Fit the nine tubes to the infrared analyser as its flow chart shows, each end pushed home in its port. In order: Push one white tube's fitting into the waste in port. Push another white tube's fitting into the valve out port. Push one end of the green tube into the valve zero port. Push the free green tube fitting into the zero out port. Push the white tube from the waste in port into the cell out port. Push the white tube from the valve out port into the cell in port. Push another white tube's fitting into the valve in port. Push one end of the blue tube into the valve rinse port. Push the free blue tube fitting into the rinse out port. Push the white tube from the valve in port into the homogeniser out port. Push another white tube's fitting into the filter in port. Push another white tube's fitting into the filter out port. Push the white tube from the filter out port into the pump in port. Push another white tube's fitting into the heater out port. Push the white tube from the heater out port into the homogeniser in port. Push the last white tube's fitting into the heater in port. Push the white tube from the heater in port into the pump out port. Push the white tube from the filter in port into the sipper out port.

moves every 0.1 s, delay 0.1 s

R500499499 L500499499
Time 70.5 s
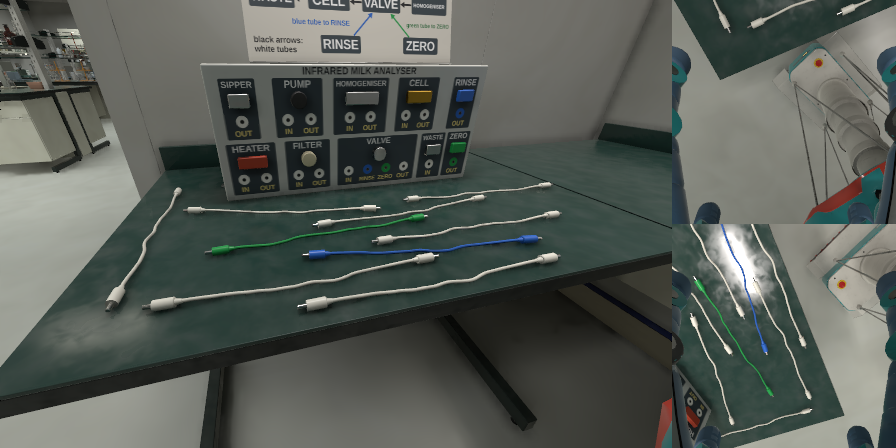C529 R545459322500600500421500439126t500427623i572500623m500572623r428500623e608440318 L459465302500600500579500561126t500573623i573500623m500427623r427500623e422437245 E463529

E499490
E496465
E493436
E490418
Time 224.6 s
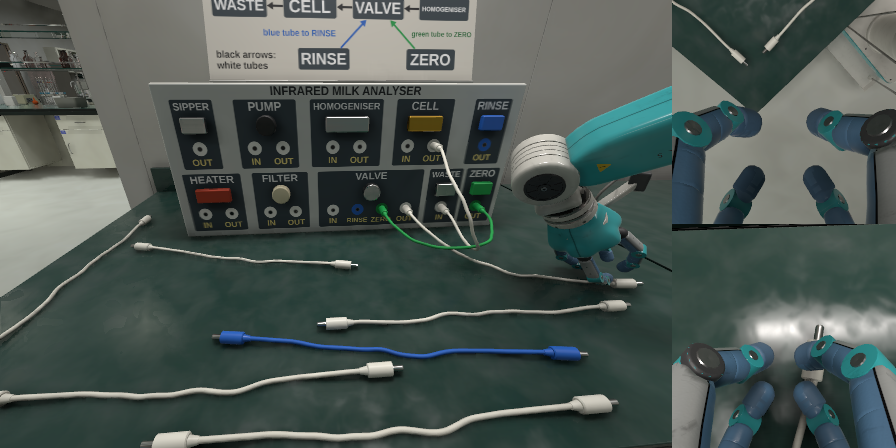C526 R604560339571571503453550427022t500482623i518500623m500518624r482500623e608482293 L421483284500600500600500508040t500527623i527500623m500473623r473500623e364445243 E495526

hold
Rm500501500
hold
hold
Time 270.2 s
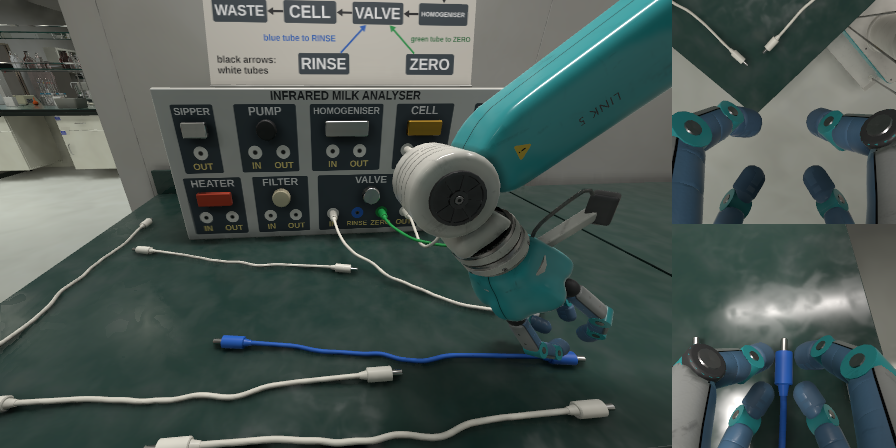C526 R560556304570571496446550432022t500483624i518500623m500518623r482500623e579472303 L421485284500600500600500508040t500527623i527500623m500473623r473500623e364445242 E495526

hold
hold
R500499499
R499501499
R499503500
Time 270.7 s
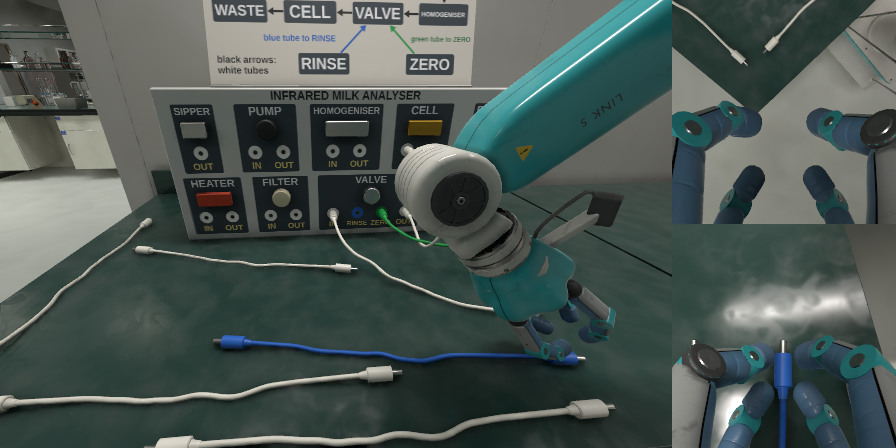C526 R561556304570571496446549432022t500483624i518500623m500518623r482500623e579472303 L421485284500600500600500508040t500527623i527500623m500473623r473500623e364445242 E495526

R500504500
R500505499
R499504499
R499504500
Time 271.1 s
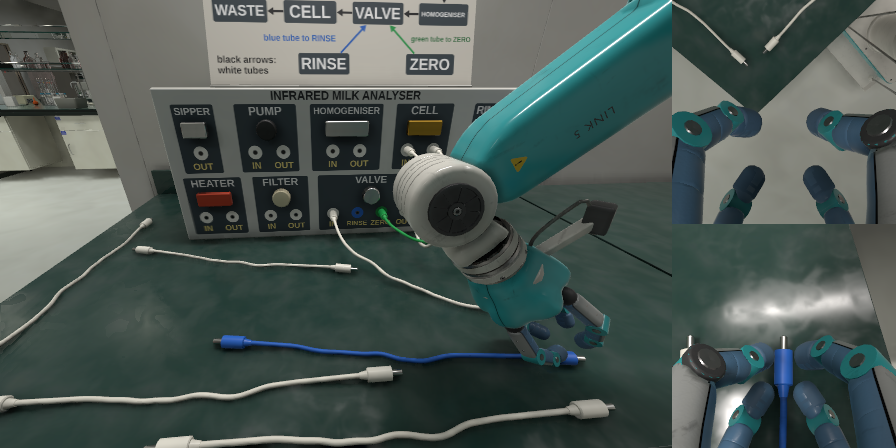C526 R560559304570571496446549432022t500483624i518500623m500518623r482500623e578475303 L421485284500600500600500508040t500527623i527500623m500473623r473500623e364445242 E495526

R500504500
R500504499
R499503499
R499503499
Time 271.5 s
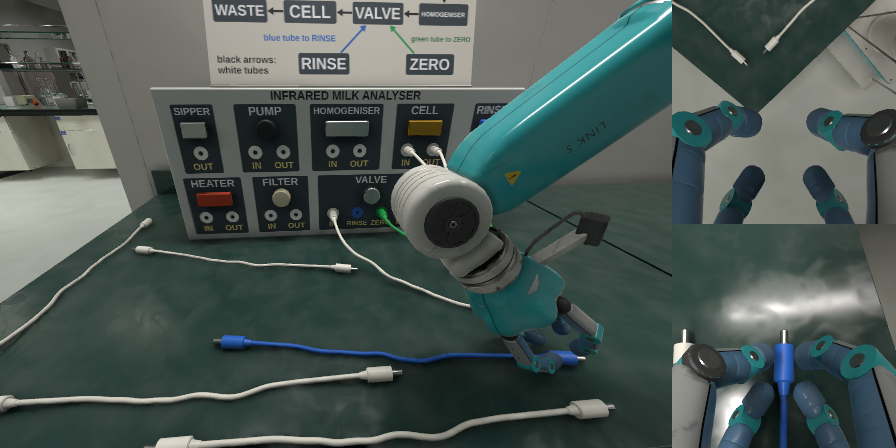C526 R560561304570571496446549432022t500483624i518500623m500518623r482500623e577476303 L421485284500600500600500508040t500527623i527500623m500473623r473500623e364445242 E495526

R500504499
R500504500
R500502500
R500501499
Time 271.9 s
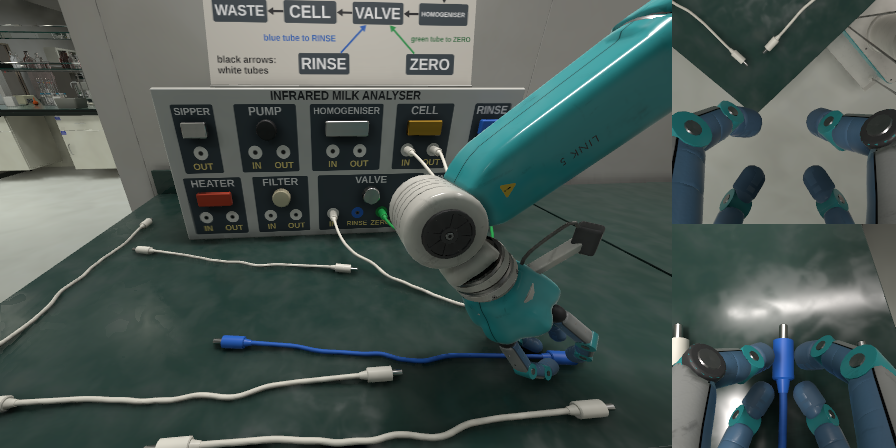C526 R560564304571571496446549432022t500483624i518500623m500518623r482500623e577478303 L421485284500600500600500508040t500527623i527500623m500473623r473500623e364445242 E495526

R501502499
R501502500
R500498499
Rm500502501
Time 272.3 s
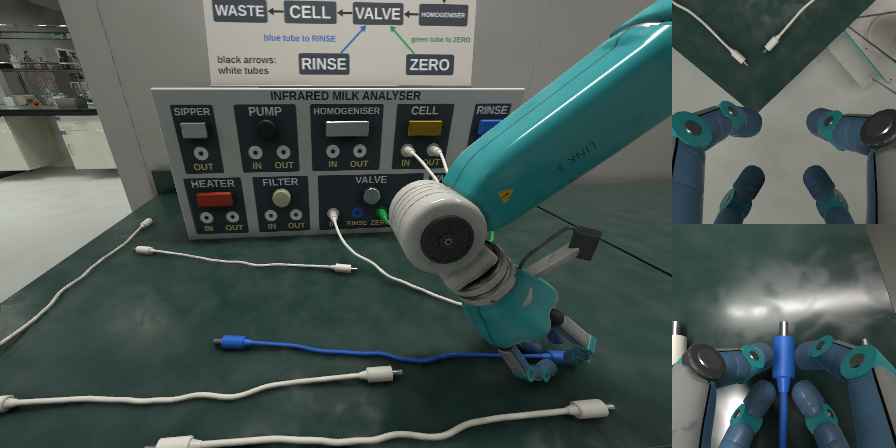C526 R560564304571571496446550432020t500483624i518500623m500516622r484500622e577479303 L421485284500600500600500508040t500527623i527500623m500473623r473500623e364445242 E495526

R501498500r498500501
hold
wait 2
Rt500506500i494500500m500496501r504500501
Rm500495500r504500500
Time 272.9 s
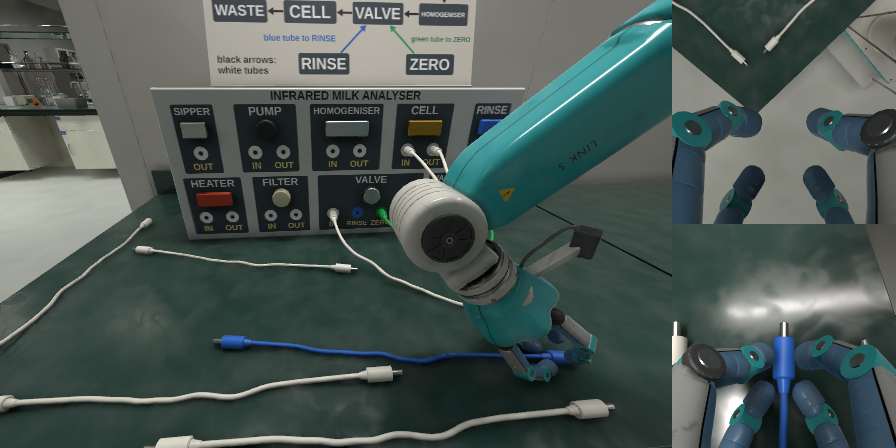C526 R560564304570571496446549432020t500483624i518500623m500517623r483500623e577478303 L421485284500600500600500508040t500527623i527500623m500473623r473500623e364445242 E495526

Rt500506500i494500500m500494500r505500500
Rt500506499i494500499m500493499r506500499
Rt500506500i494500500m500494500r505500500
Rt500505500i494500500m500499500r500500499
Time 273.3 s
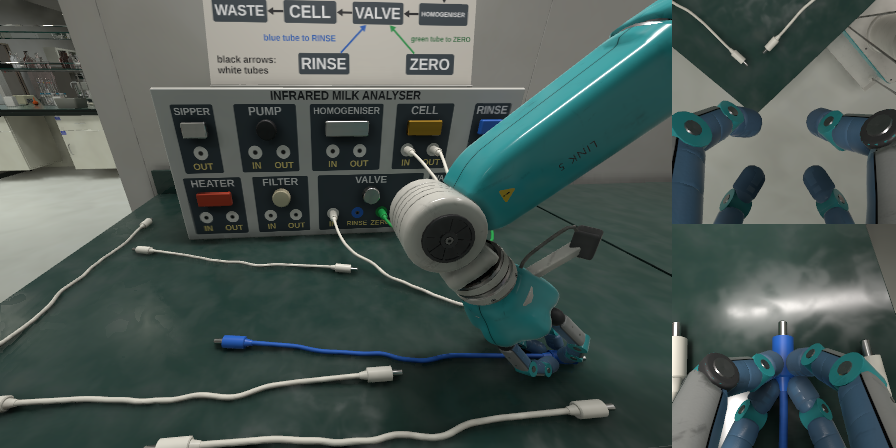C526 R560564304570571496446549432006t500492623i510500623m500512624r487500624e577478303 L421485284500600500600500508040t500527623i527500623m500473623r473500623e364445242 E495526

Rt500505500i494500500m500500499r500500499
R500499499t500500499i492500501
R500500499t500500499i491500501
Rt500505497i489500497m500494497r504500498
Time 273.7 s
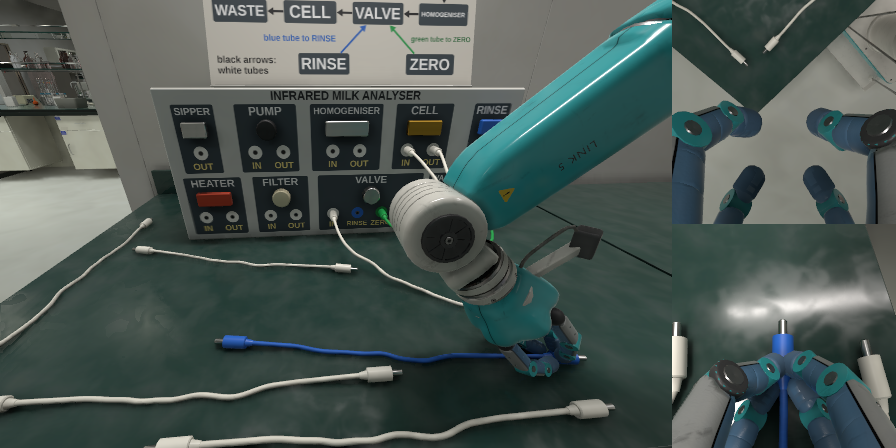C526 R560564304571571496446550432006t500492624i507500627m500512624r487500623e577478303 L421485284500600500600500508040t500527623i527500623m500473623r473500623e364445242 E495526

Rt500510496i487500491m500489495r510500496
Ri488500490
hold
Rr508500496
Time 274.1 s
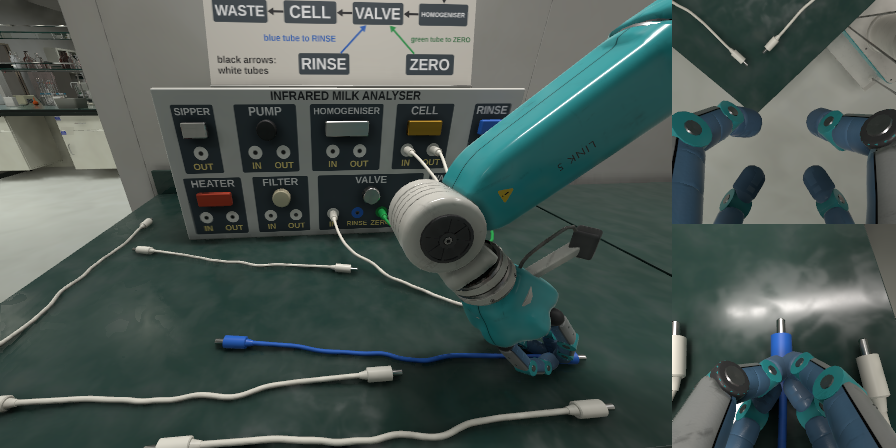C526 R560564304571571496446550432001t500495624i507500625m500509623r489500623e577479303 L421485284500600500600500508040t500527623i527500623m500473623r473500623e364445242 E495526

hold
Rt500508496m500491496
Ri486500492m500491495r509500495
Rt500509495i485500491m500490494r510500494
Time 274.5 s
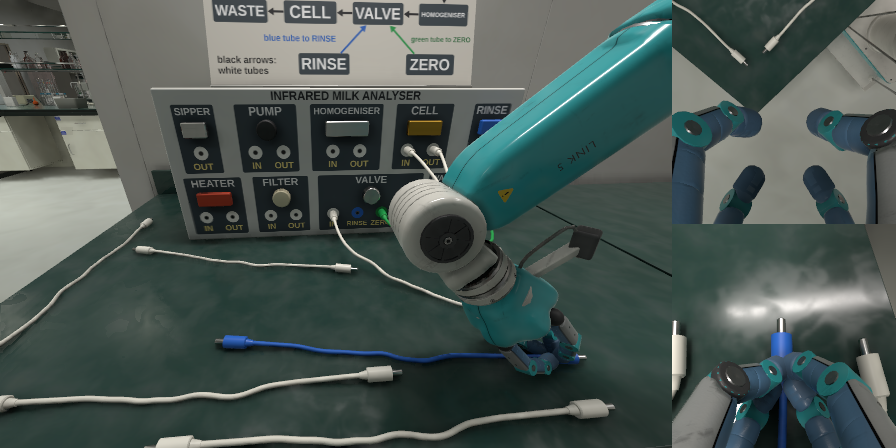C526 R560564304571571496446550432000t500495624i507500625m500509623r489500623e577479303 L421485284500600500600500508040t500527623i527500623m500473623r473500623e364445242 E495526

Rt500510494i484500490m500488493r511500494
R501499500t500511494i482500489m500487493r512500493
Rt500511493i481500488m500486492r514500492
Rt500512493i480500487m500484491r515500492
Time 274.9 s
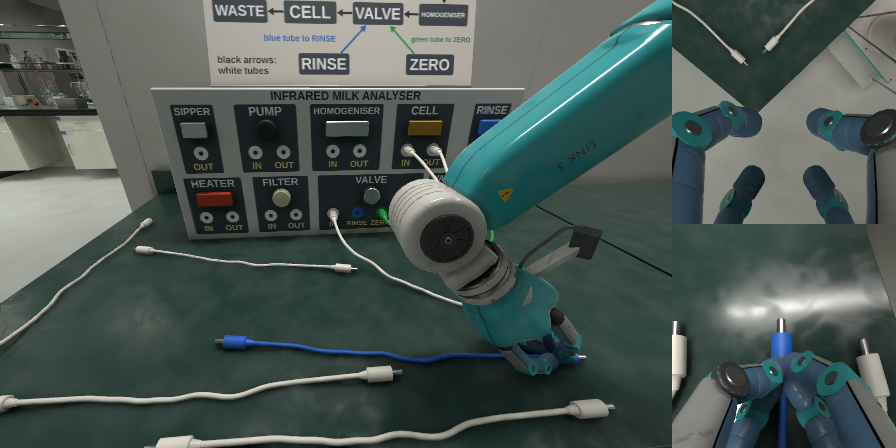C526 R560564304571571496446549432000t500496623i507500625m500509623r489500622e577478303 L421485284500600500600500508040t500527623i527500623m500473623r473500623e364445242 E495526

Rt500513492i479500486m500483490r516500491
R500497500t500513492i478500485m500482489r517500490
R500493500t500514491i477500484m500481487r518500488
R499487500t500515491i476500483m500480487r519500488
R497480500501499499500t500515490i474500481m500479485r521500486
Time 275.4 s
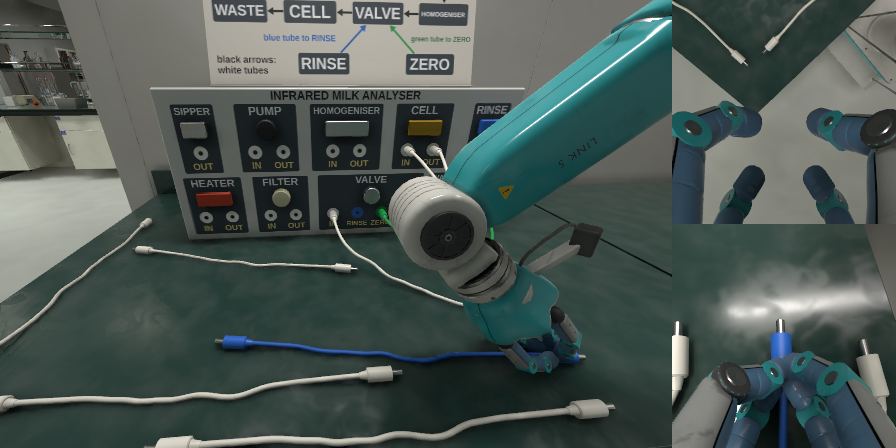C526 R560563304570571496446549432000t500497623i507500625m500509623r489500623e577478303 L421485284500600500600500508040t500527623i527500623m500473623r473500623e364445242 E495526

R495475501501498499500t500516489i473500480m500477484
R493474505500497499500i472500479m500476483r523500484
R492476509500496499500t500517488i471500478m500475482r524500483
R490477511500495499500t500518487i470500476m500474481r525500482
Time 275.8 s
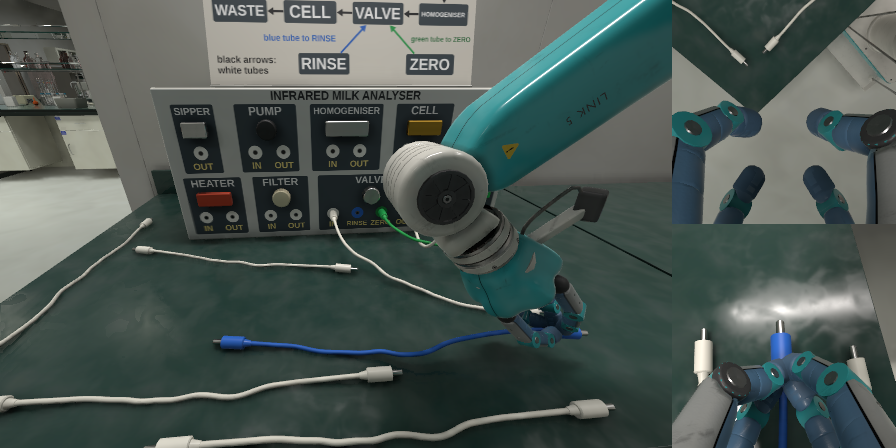C526 R558554305571570499449551431000t500497622i506500625m500509623r489500623e577471303 L421485284500600500600500508040t500527623i527500623m500473623r473500623e364445242 E495526

R490477512500495499500i470500475m500473480r526500481 L500499499
R489479512500496499500t500519486i469500474m500472479r527500480e487481499
R488481512500496499500i468500473m500472478r528500479e483478499
R487482512500496499500t500520485i467500472m500471477r529500478 Le500502500
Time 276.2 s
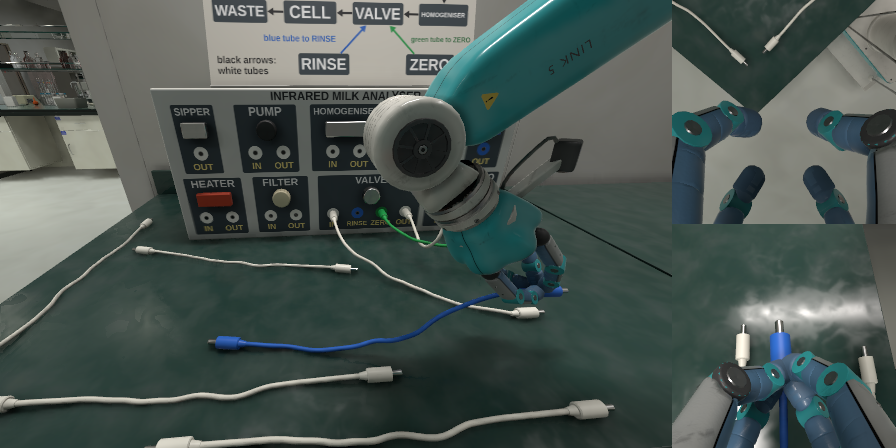C526 R553546311572569503454551427000t500497622i506500624m500509623r489500623e573465303 L421486284500600500600500508040t500527623i527500623m500473623r473500623e364446242 E495526

R487484512500495500500t500521484i466500470m500470475r529500476e489490498
R486484513500495500500 Le501504500
R484482514501496499500
R485486512501496499500e484490498
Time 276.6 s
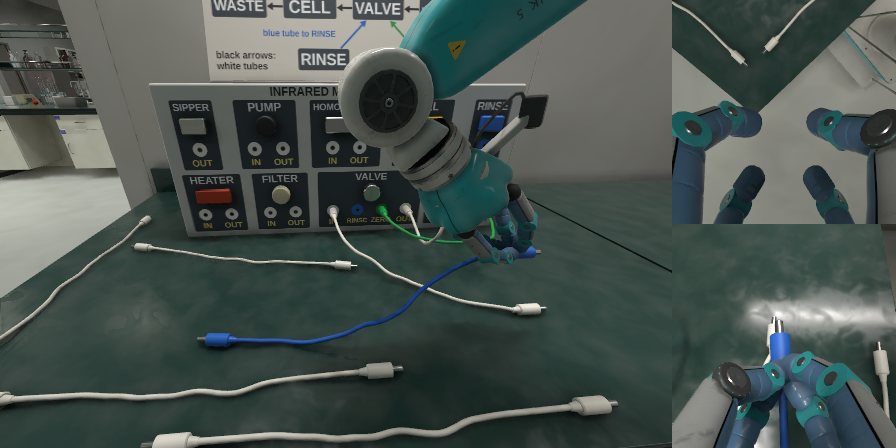C526 R546536317572568509461552424000t500497622i506500624m500509623r490500623e565457302 L421485284500600500600500508040t500527623i527500623m500473623r473500623e364445242 E495526

R487490511500496500500e483490497 Le500501500
R490492510
R494494506500499500500
hold
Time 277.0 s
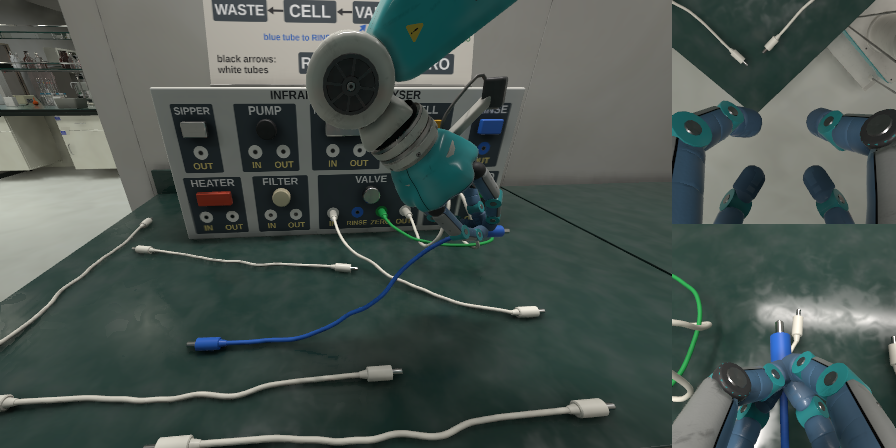C526 R541533323572568512464552422000t500498622i506500624m500509623r490500623e560454301 L421485284500600500600500508040t500527623i527500623m500473623r473500623e364445242 E495526

R499498499r528500477
hold
hold
hold
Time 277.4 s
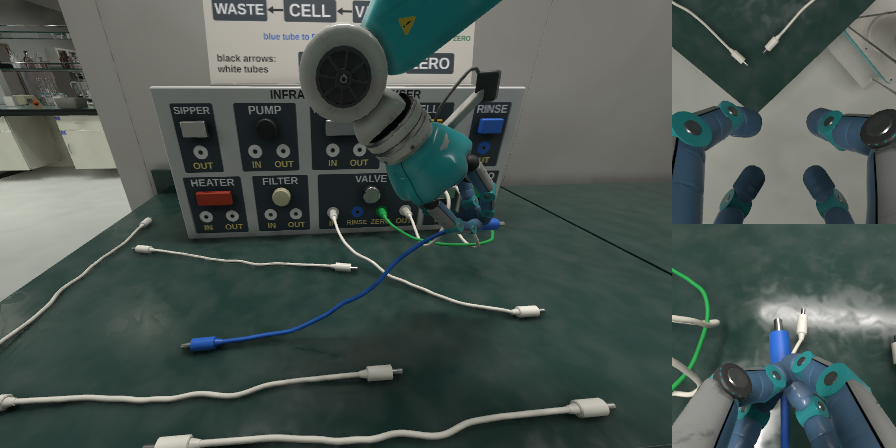C526 R541533323572568513464552422000t500499621i506500624m500508623r490500622e560455301 L421485284500600500600500508040t500527623i527500623m500473623r473500623e364445242 E495526

hold
R497498500500496500500
R494498502500493499500
R490499505500489499500
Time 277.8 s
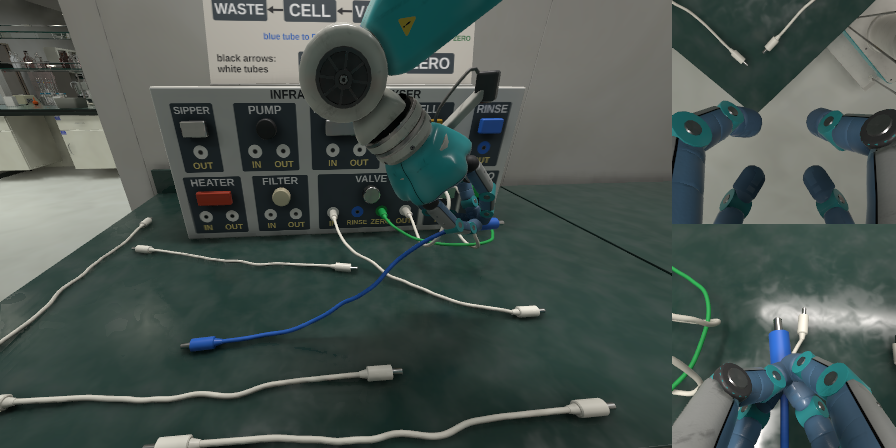C526 R540533323572568514466552422000t500499621i506500624m500508623r490500622e559454301 L421485284500600500600500508040t500527623i527500623m500473623r473500623e364445242 E495526

R487499507500486500500
R486500508501485500500
R487501509501484499500
R488501509500484499500
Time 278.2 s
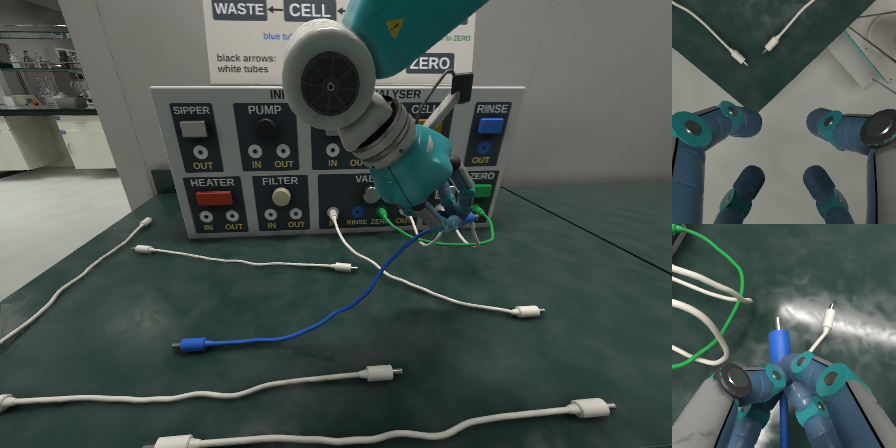C526 R535533327568567528482552417000t500499621i506500624m500508623r490500622e556454301 L421485284500600500600500508040t500527623i527500623m500473623r473500623e364445242 E495526

R488501509500485500500
R488502510501485500500
R488502511501484500500
R489502512500484500500
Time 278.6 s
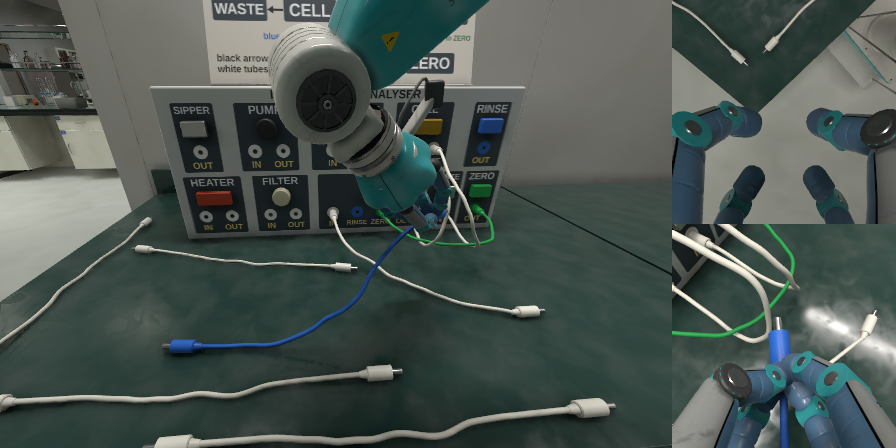C526 R529535332559566546506553415000t500499621i506500624m500508623r491500622e553454300 L421485284500600500600500508040t500527623i527500623m500473623r473500623e364445242 E495526

R490502512500485499500
R490502512501485499500
R490503513501484500500
R491504513500484500500
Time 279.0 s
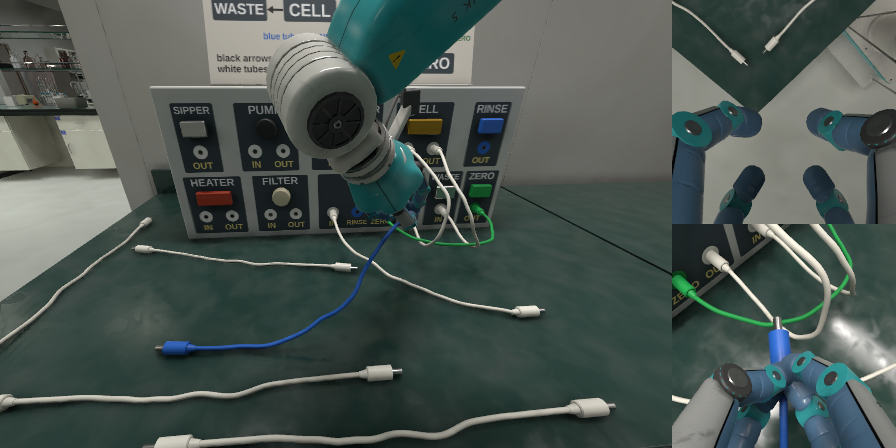C526 R524536338549566557523553418000t500499621i506500624m500508623r491500622e553454300 L421485284500600500600500508040t500527623i527500623m500473623r473500623e364445242 E495526

R493505514500485500500
R493506515501485500500
R493509516502485499500e500504501
R494513516503485499500
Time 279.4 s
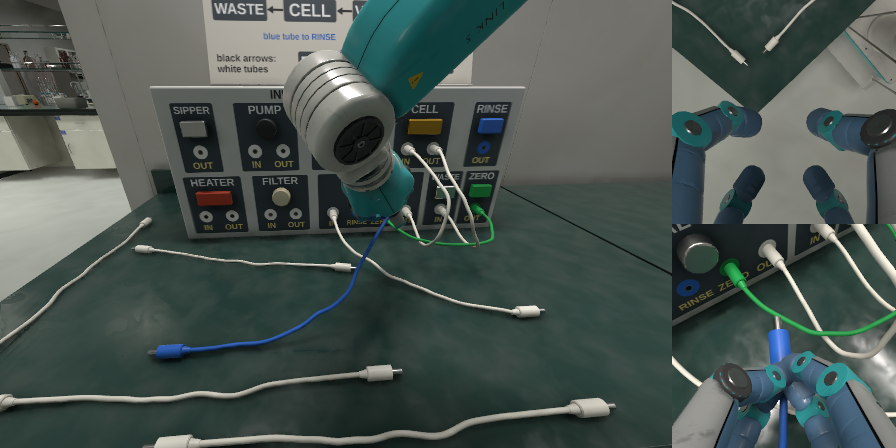C526 R520539345535565567542553427000t500499621i506500624m500508622r491500622e554455300 L421485284500600500600500508040t500527623i527500623m500473623r473500623e364445242 E495526

R494516516503485500500
R493518517502484500500
R493517518502484500500
R493515518503485500500t500521483i464500467m500469473r530500475
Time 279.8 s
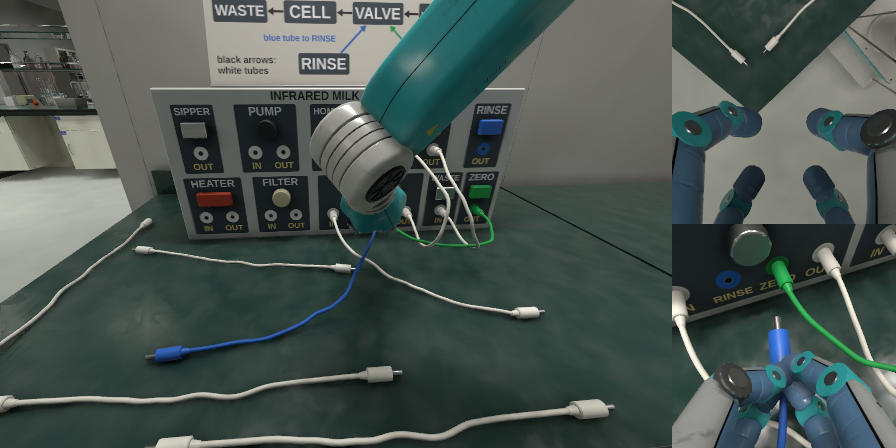C526 R517547353519562576558555440000t500499621i506500624m500508622r491500622e555460301 L421486284500600500600500508040t500527623i527500623m500473623r473500623e364445242 E495526

R493512518503486500500t500520484i465500469m500470474r529500476
R495509518502489499500t500519485i466500470m500471475r528500477
R496505517501492499500
R498502513e498504500
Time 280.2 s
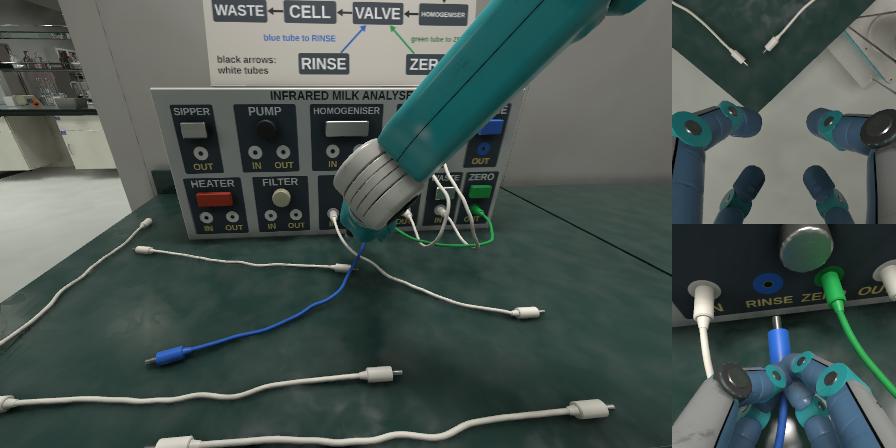C526 R514554361503559580569556455000t500499621i506500624m500508622r491500622e556466302 L421485284500600500600500508040t500527623i527500623m500473623r473500623e364445242 E495526

R500499510 Le500501501
R500497506
hold
hold
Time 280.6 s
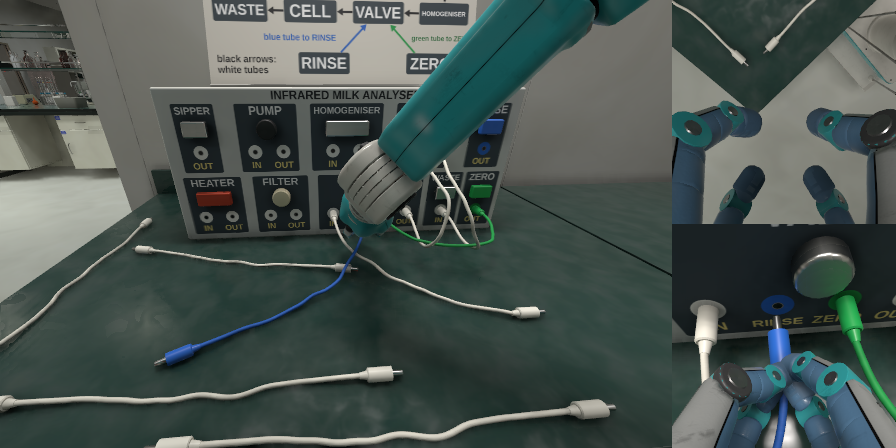C526 R513554367501559581571556458000t500499621i506500624m500508622r491500622e555468302 L421485284500600500600500508040t500527623i527500623m500473623r473500623e364446242 E495526

hold
hold
hold
R500498500
R500498502
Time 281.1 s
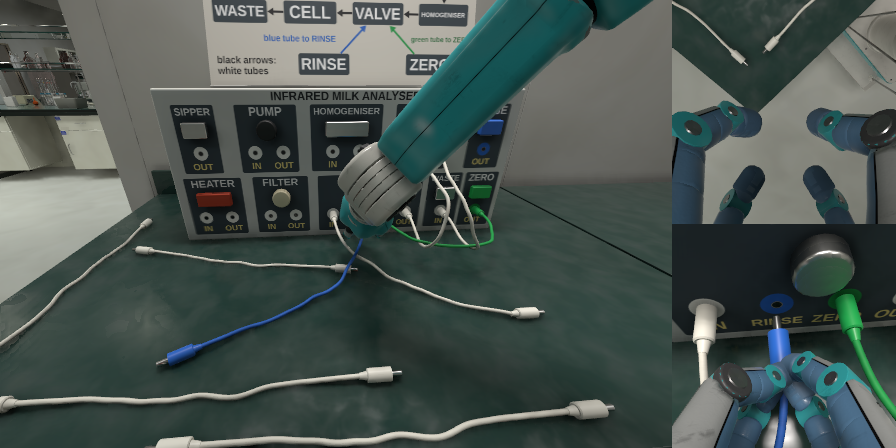C526 R513555366501559581571556458000t500499621i506500624m500508622r491500622e555468302 L421486284500600500600500508040t500527623i527500623m500473623r473500623e364446242 E495526

R500498504
R501498505
R500498503
R500498501
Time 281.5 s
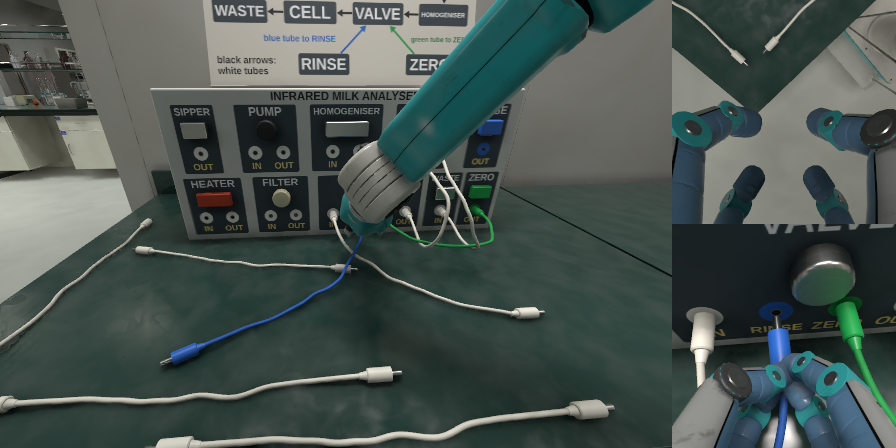C526 R513555368501559581571556458000t500499621i506500624m500508622r491500622e555469302 L421486284500600500600500508040t500527623i527500623m500473623r473500623e364446242 E495526

R500498501
R500498501
R500498501
R500498501
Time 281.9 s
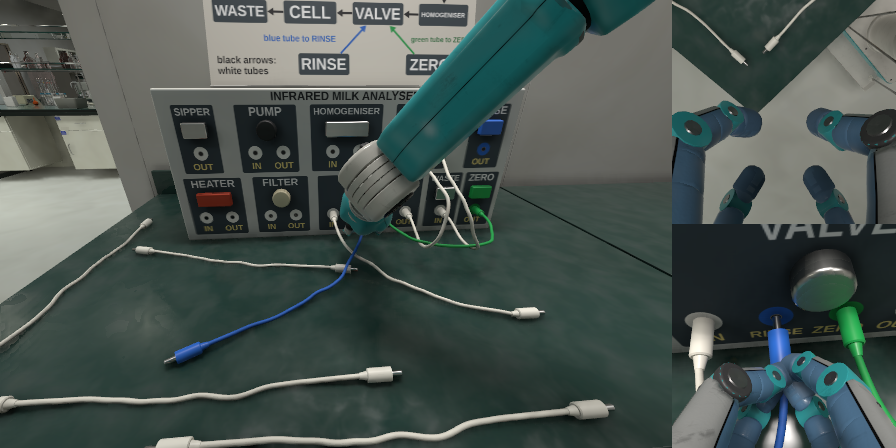C526 R513555369501559581571556458000t500499621i506500624m500508622r491500622e555469302 L421486284500600500600500508040t500527623i527500623m500473623r473500623e364446242 E495526

R500498501
hold
R500497501
R500497502
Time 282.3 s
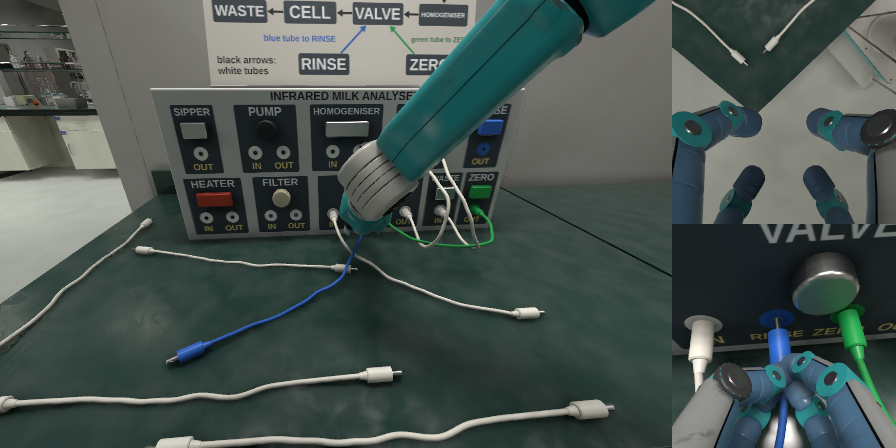C526 R513555370501559580571556458000t500499621i506500624m500508622r491500622e555469302 L421486284500600500600500508040t500527623i527500623m500473623r473500623e364446242 E495526

R499497503
R499498502
R500498502
R500498502
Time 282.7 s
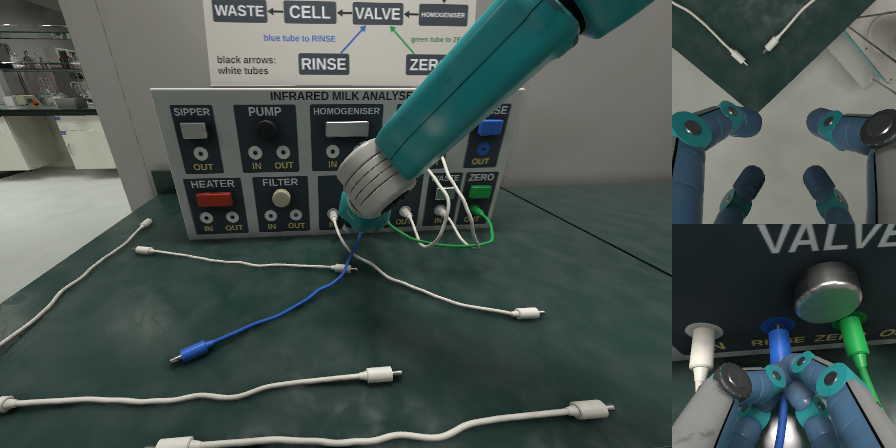C526 R513555371501559581571556458000t500499621i506500624m500508622r491500622e555470302 L421486284500600500600500508040t500527623i527500623m500473623r473500623e364446242 E495526

R500498502
R500498502
R501497503t500522482i463500465m500467471r531500473
R500498499t500525478i460500458m500464465r535500467
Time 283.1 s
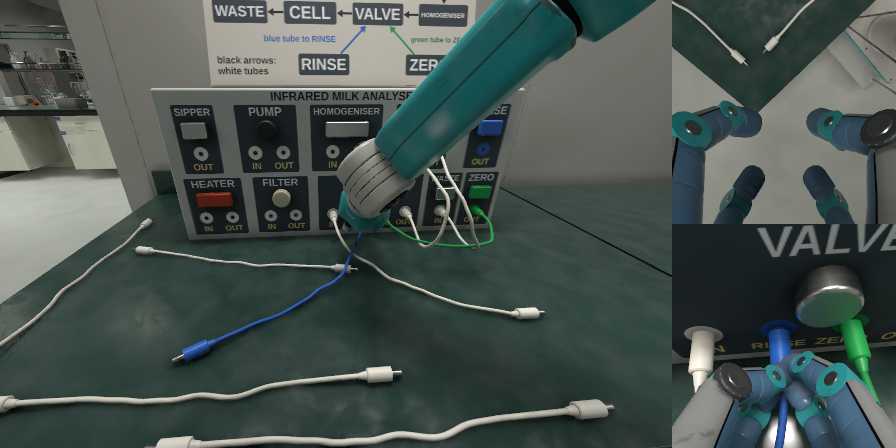C526 R513555372501559580571556458000t500499621i506500624m500508622r491500622e554470302 L421486284500600500600500508040t500527623i527500623m500473623r473500623e364446242 E495526

R500498499i460500457m500464464r535500466 L500499500
hold
hold
hold
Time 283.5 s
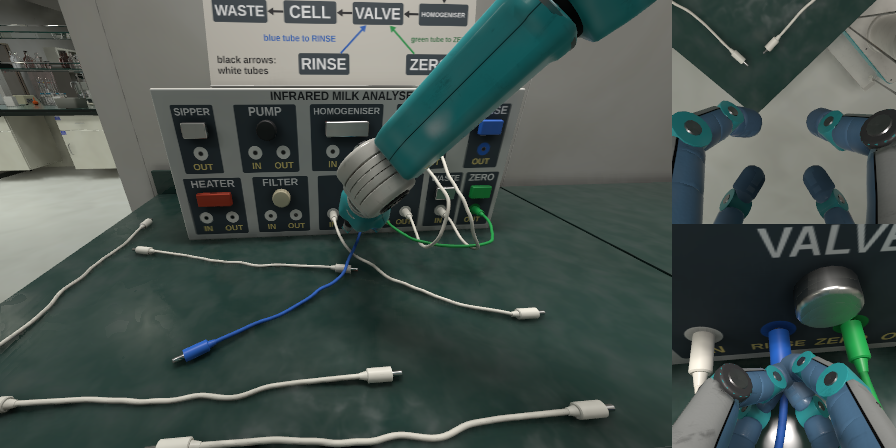C526 R513555372501559581571556458000t500499621i506500624m500508622r491500622e554470302 L421486284500600500600500508040t500527623i527500623m500473623r473500623e364446242 E495526

hold
R501498499t500522482i463500465m500467471r531500473
R501497500t500519485i466500470m500471475r528500477
R501497501
R500498502
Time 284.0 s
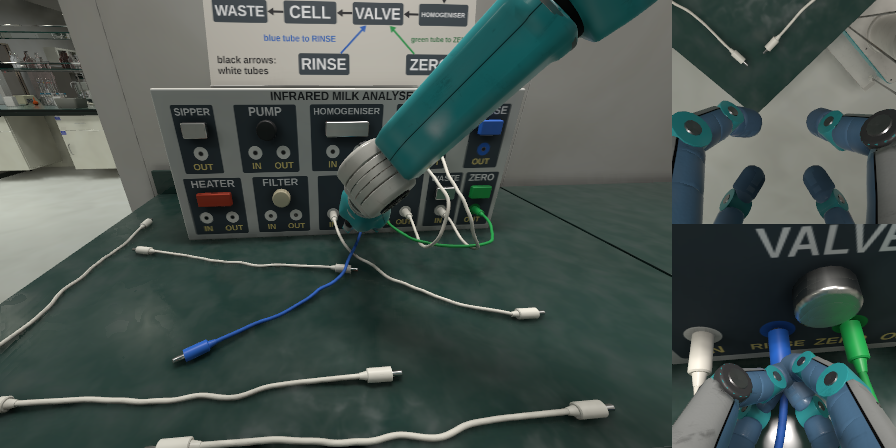C526 R513555372501559581571556458000t500499621i506500624m500508622r491500622e555470302 L421486284500600500600500508040t500527623i527500623m500473623r473500623e364446242 E495526

R500498502
R500499503t500521483i464500466m500468472r530500474
R501499503t500523479i461500460m500465467r533500469
Rt500526476i459500455m500463462r536500464
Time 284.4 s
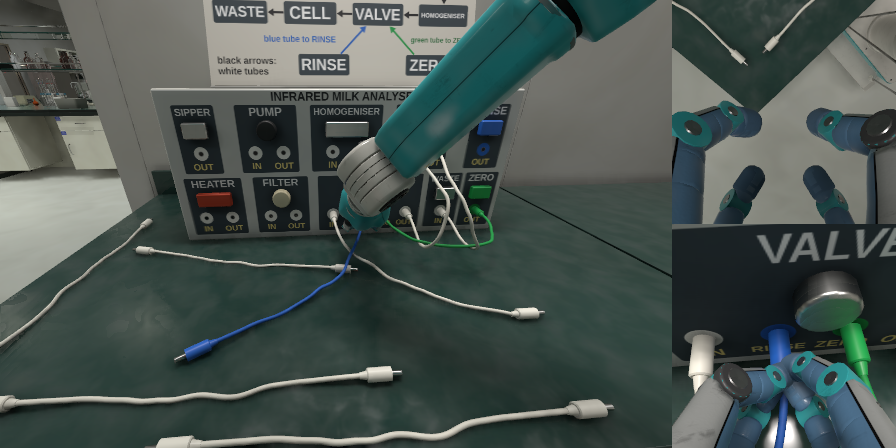C526 R513554372501559580571556458000t500499621i506500624m500508622r491500622e555470302 L421486284500600500600500508040t500527623i527500623m500473623r473500623e364446243 E495526

Ri459500454
hold
hold
hold
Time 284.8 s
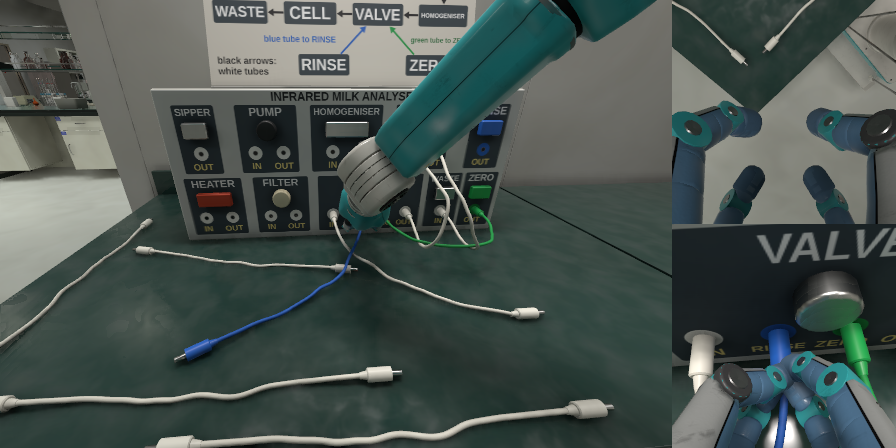C526 R513554372501560580571556458000t500499621i506500624m500508622r491500622e555470302 L421486284500600500600500508040t500527623i527500623m500473623r473500623e364446243 E495526

R501499502t500524478i460500457m500464464r535500466
R501499501t500514488i471500474m500474478r525500479
R501499500t500495499i495500493m500495495r505500496
R501499498t500484502i511500499m500509501r492500501
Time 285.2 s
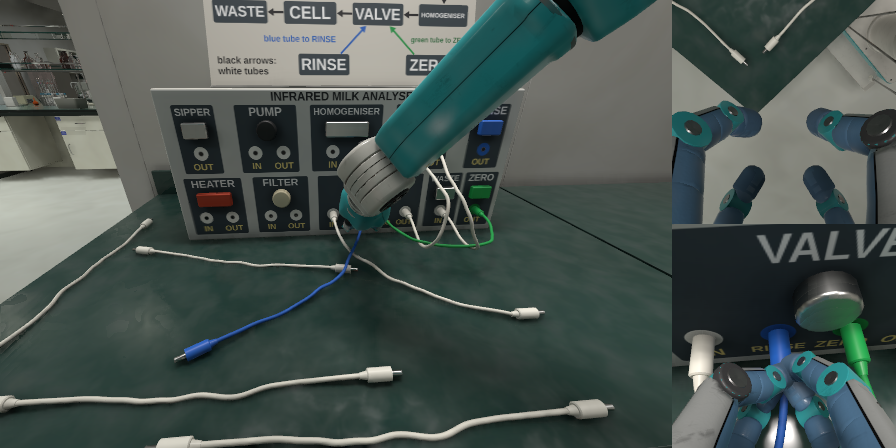C526 R513554372501559580571556458000t500499621i506500624m500508622r491500622e555470302 L421486284500600500600500508040t500527623i527500623m500473623r473500623e364446242 E495526

R501497496t500484503i511500500m500511502r491500502
R501494494t500488503m500512502r490500502
R500490494m500507501r492500502
R500489494i502500500m500501500r497500501
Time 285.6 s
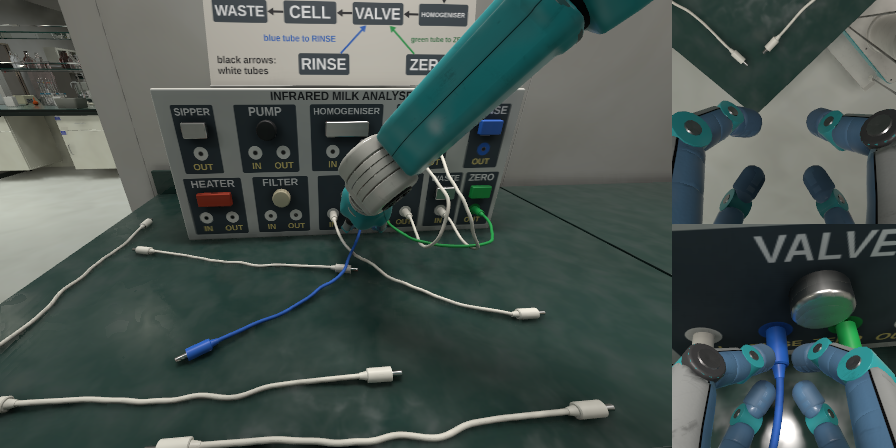C526 R513552371501559581571556458023t500483623i517500624m500519623r481500623e556468302 L421486284500600500600500508040t500527623i527500623m500473623r473500623e364446242 E495526

R500488494r501500500
R500489495
R500493496
hold
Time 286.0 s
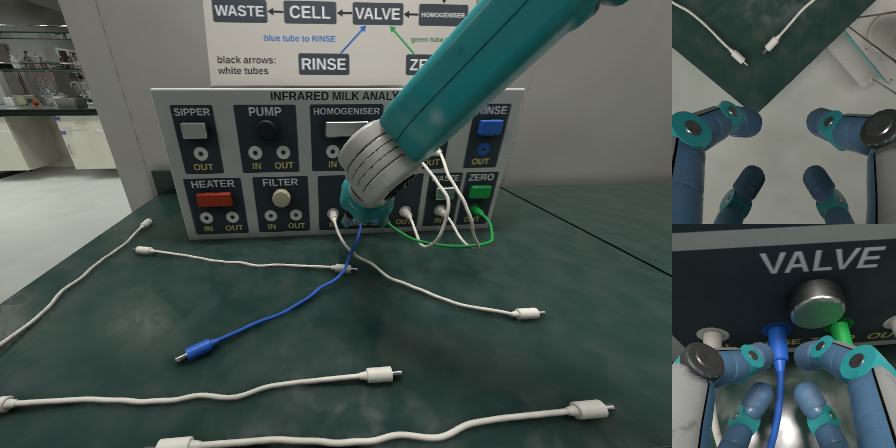C526 R513549369501559581571556458022t500482623i518500623m500518623r481500623e556465302 L421486284500600500600500508040t500527623i527500623m500473623r473500623e364446242 E495526

hold
hold
R499496495500496500500
R497493490499493500500
R495489486498489500500
